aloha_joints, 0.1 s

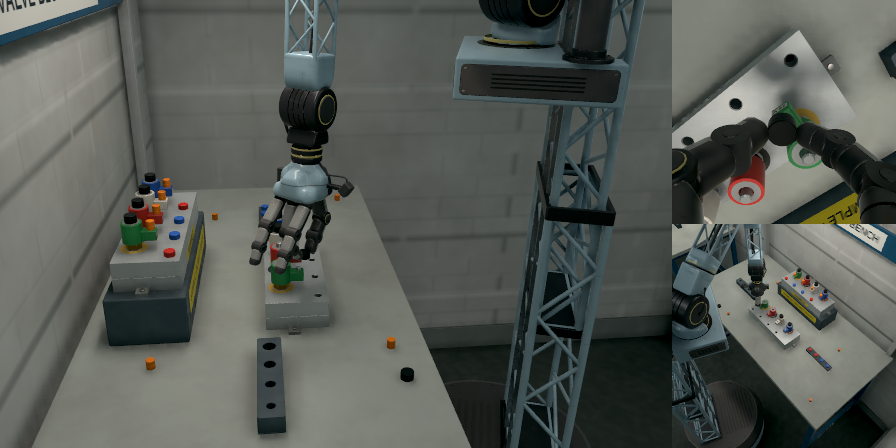R joints -40 53 2 123 -29 0 2, 436 351 150, 3 6 -100, 35 93 7, 20, tips 0 -24 175, 30 110 168, 0 19 178, -30 110 168. Torso joints 828. Base. Camera 123 1445 684, 20 -90 -39, -97 -23 1
[-0.700, 0.927, 0.040, 2.152, -0.511, 0.004, 0.026, 0.13, 0.000, -0.024, 0.175, 0.030, 0.110, 0.168, 0.000, 0.019, 0.178, -0.030, 0.110, 0.168, 0.828, 0.000, 0.000, 0.000]

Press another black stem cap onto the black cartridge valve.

[-0.557, 0.901, 0.077, 2.146, -0.542, 0.038, -0.015, 0.03, 0.000, -0.022, 0.175, 0.030, 0.111, 0.168, 0.000, 0.015, 0.176, -0.030, 0.110, 0.168, 0.828, 0.000, 0.000, 0.000]
